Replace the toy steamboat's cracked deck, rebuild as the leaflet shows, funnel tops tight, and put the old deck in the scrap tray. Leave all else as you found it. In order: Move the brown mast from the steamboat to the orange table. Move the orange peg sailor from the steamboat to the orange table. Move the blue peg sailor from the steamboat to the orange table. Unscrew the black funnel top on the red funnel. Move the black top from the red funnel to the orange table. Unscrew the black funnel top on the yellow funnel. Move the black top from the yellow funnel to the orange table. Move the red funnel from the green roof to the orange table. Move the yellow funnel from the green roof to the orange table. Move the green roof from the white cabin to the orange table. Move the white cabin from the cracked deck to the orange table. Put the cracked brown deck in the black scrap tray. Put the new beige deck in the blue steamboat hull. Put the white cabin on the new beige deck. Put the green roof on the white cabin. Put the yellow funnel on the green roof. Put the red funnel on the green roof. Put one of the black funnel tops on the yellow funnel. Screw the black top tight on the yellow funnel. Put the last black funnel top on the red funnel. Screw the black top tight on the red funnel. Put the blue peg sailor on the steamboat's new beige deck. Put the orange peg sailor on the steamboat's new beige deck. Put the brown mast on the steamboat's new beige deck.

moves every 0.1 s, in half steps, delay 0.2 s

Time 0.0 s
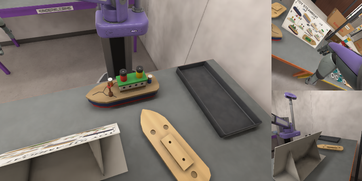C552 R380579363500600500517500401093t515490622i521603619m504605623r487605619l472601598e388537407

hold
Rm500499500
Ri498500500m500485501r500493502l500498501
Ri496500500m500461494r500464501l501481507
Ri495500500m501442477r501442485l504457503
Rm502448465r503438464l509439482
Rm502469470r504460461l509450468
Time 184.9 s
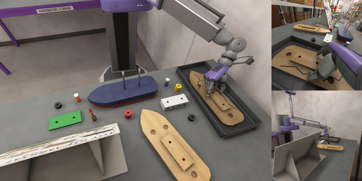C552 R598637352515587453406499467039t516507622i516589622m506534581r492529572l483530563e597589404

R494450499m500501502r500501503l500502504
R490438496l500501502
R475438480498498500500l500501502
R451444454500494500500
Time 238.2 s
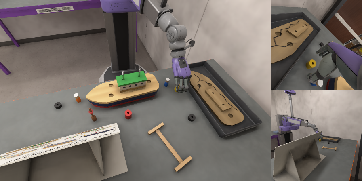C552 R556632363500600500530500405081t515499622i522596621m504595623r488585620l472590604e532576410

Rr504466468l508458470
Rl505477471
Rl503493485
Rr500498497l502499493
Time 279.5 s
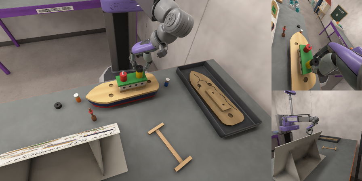C552 R505603359500600500405500533025t514526622i524567623m506566623r492528566l483531557e524552379

R497498504498386500500t501495499r499503507l500500509
R498498502498380500500t500498500m500503500r499502509l500500506
R500498502498378500500i499501500r500501505l499503506
R499498504498380500500t500501500r500500505l500502506
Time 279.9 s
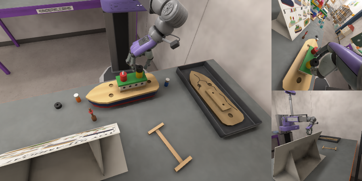C552 R505603359500600501407501464038t515521622i524573623m506574623r492529571l483530562e518552398

R497498504498378498500r500501503
R495498503498378498500l500501502
R496496501496380497500r500501501l500500502
R498496500496380497500
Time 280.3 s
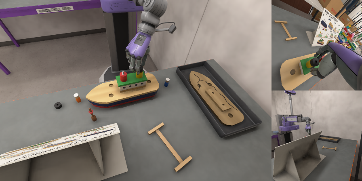C552 R505603360499600502464502407037t515521622i523574623m506574623r492531577l482532568e502552411

R498496500499380496500
R498498500499378496500l500500501
R498498500499378496500
R498496500501378496500
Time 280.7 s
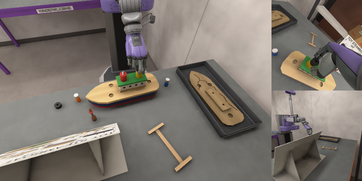C552 R505603360498600501545502411037t515522622i523574623m506574623r492531578l482532570e485552406

R498496498501380496500
R498498498503380496500
R498498500502380498500t500503500i500498500m500497500
R500496500502378498500t500505500i500496500m500495500
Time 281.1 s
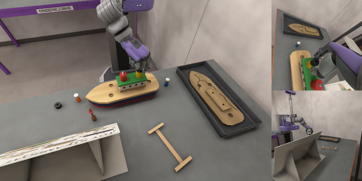C552 R505603359499600499596501473037t515522622i523574623m506574623r492531578l482532570e477552386

R500496500502378498500
R500498500504378499500t500504500i500496500m500495500
R500498500504404501500t500504500i500496500m500495500
R500496502504448501500i500496500m501500500
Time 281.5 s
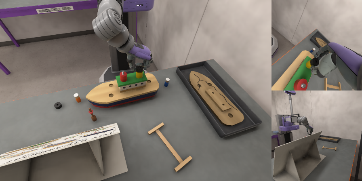C552 R505603359500600498585501553029t515526622i523570623m506569623r492531578l482532570e484552365

Rt500504500i500496500m500501500
Rt500503499i500499500m500498499
Rt500508497i500498499m500494498r500499497l501500499
R500498502500508500500m500495499r500499496l502499496
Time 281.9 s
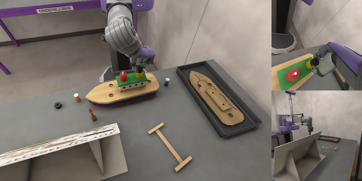C552 R505603359500600500563500578025t515528622i524567623m506568623r492531578l482532570e488552360

R500498502500544500500t501508498r500499496
R498498502500586500500t501509498i499497500m499496499r500499496l502499496
R498498502500612500500m499495499r500499496l501499496
R500498502498618500500t501510497i499496499m500494498r500499496l501499496
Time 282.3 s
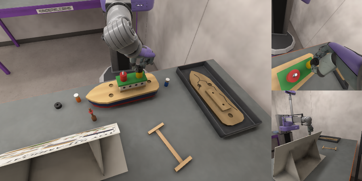C552 R505603359500600500576500565023t515529621i524567622m507567623r492530575l483531566e483552365

R500498502498620500500t501511497i499495499m500493498r500499496l501499496
R500498502498620500500t501512496r500499496l501500497
R500498502498618500500t501513496i500494499m500492498r500499496
R500498502496618499500r500499496l500501498
